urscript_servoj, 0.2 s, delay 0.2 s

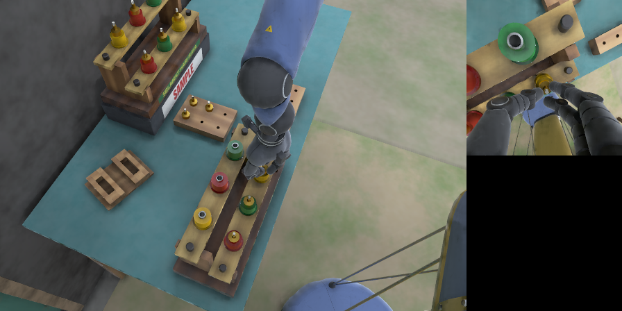R joints 96 33 -125 129 -68 -17 -60, 522 -188 162, 2 -11 -99, -46 -88 9, 4, tips 0 -13 176, 15 18 179, -15 9 176. Torso joints 890. Base. Camera 425 231 944, 20 -46 -86, -90 -43 2
servoj([1.6775, 0.5806, -2.1882, 2.2542, -1.1834, -0.2891, -1.0544])
rq_move(248)
set_thumb([0.000, -0.013, 0.176])
set_index([0.015, 0.018, 0.179])
set_middle([-0.015, 0.009, 0.176])
set_torso([0.890])
set_base([0.000, 0.000, 0.0000])

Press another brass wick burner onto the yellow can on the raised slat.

rq_move(214)
set_thumb([0.000, -0.024, 0.177])
set_index([0.015, 0.023, 0.178])
set_middle([-0.015, 0.022, 0.178])
set_base([0.000, 0.000, -0.0003])
